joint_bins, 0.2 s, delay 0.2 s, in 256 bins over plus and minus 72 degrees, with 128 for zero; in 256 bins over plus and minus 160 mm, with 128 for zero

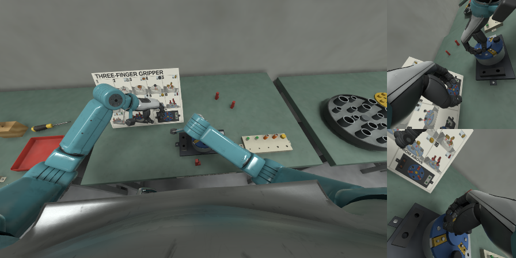R joints 23 6 -51 101 -12 -93 62, 427 -42 103, -1 0 -100, 97 -24 -1, 17, tips 13 30 125, 23 63 125, 6 62 125. L joints 31 29 -31 104 49 -75 -12, 466 140 171, 0 0 -100, -65 76 0, 30, tips 15 -24 124, 24 -70 125, 6 -69 125. Torso joints 459. Base. Camera 96 -4 651, 53 -4 -85, -8 -100 0

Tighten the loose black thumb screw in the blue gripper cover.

137 141 125 127 163 151 90 66 128 127 129 128 128 128 128 129 128 128 128 128 128 128 128 128 80 128 128 128 128 128 128 128 128 128 128 128 128 128
